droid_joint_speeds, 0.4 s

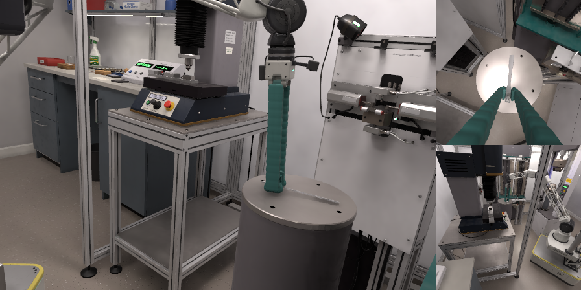R joints 5 39 66 -2 70 23, 1077 -104 827, 8 -4 -100, -45 -89 0, 18. Torso joints 180. Camera 830 -883 1151, 11 95 -29, 99 -8 8

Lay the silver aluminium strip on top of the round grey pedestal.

[0.00, 0.00, 0.00, 0.00, 0.00, 0.00, 0.83, 0.000]
